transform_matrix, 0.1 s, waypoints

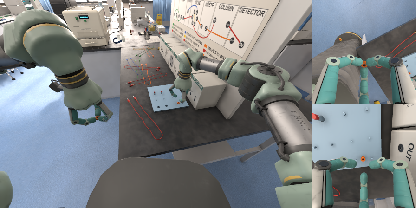R 614 -111 875, 0 0 -100, -40 -92 0, 32, tips 0 -27 133, 19 11 133, -19 11 133. L 329 211 1027, 0 0 -100, 96 29 0, 11, tips 0 14 132, 12 -6 132, -12 -7 132. Base. Head 3 45. Camera 108 5 1333, 70 4 -71, 5 -100 0
right matrix: 0.917 -0.399 -0.004 0.614 -0.399 -0.917 0.000 -0.111 -0.004 0.001 -1.000 0.875; gripper: 0.032; thumb: 0.000 -0.027 0.133; index: 0.019 0.011 0.133; middle: -0.019 0.011 0.133
left matrix: -0.287 0.958 -0.002 0.329 0.958 0.287 0.000 0.211 0.000 -0.002 -1.000 1.027; gripper: 0.011; thumb: 0.000 0.014 0.132; index: 0.012 -0.006 0.132; middle: -0.012 -0.007 0.132
base: 0.000 0.000 0.000
head: 0.053 0.786

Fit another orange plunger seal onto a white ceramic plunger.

right matrix: 0.958 -0.285 0.002 0.614 -0.285 -0.958 -0.002 -0.112 0.002 0.001 -1.000 0.852; gripper: 0.026; thumb: 0.000 -0.022 0.133; index: 0.018 0.010 0.132; middle: -0.018 0.011 0.133
left matrix: -0.287 0.958 -0.003 0.329 0.958 0.287 0.004 0.211 0.005 -0.002 -1.000 1.027; gripper: 0.008; thumb: 0.000 0.012 0.132; index: 0.010 -0.005 0.131; middle: -0.011 -0.006 0.132
head: 0.056 0.786
